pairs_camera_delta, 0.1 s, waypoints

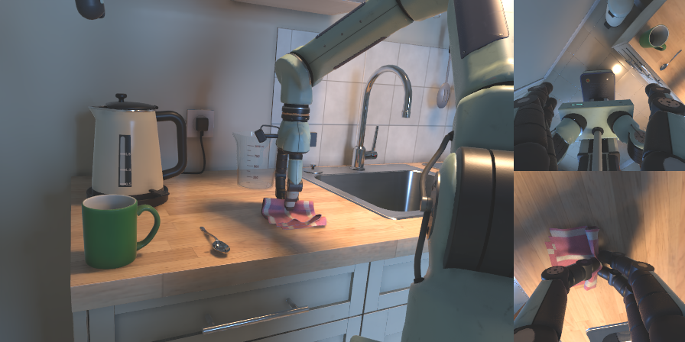R 72 63 887, -6 97 23, -10 -23 97, 0, tips 0 -10 177, 15 7 178, -15 7 178. L -187 -144 283, -6 97 23, 35 -19 92, 152, tips 0 92 177, 15 -91 178, -15 -91 178. Camera 290, 6 -97 -23

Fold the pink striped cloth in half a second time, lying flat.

R: position x=+0 y=-2 z=+6 rotation rx=+0.1 ry=-0.1 rz=+0.0 thumb thumb_x=+0 thumb_y=-4 thumb_z=-2 index index_x=+0 index_y=+7 index_z=-1 middle middle_x=+0 middle_y=+7 middle_z=-1 | L: position x=+0 y=+0 z=+0
